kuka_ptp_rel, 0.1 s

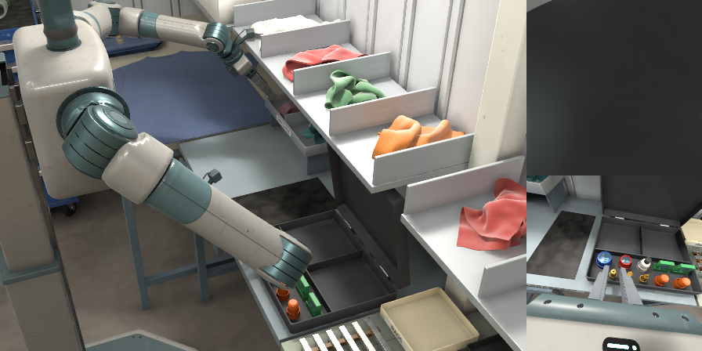R joints 49 21 -112 135 -5 -113 108, 408 -60 94, 71 0 -71, 0 -100 0, 26. L joints 45 70 -58 107 48 -54 43, 660 473 196, 61 0 -79, 0 -100 0, 76. Torso joints 782. Base. Camera 7 -1286 1191, 28 77 -58, 94 -35 -2

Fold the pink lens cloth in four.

L: PTP_REL {A1 -0.29, A2 -0.24, A3 -0.03, A4 -0.42, A5 -0.71, A6 0.63, A7 0.14}
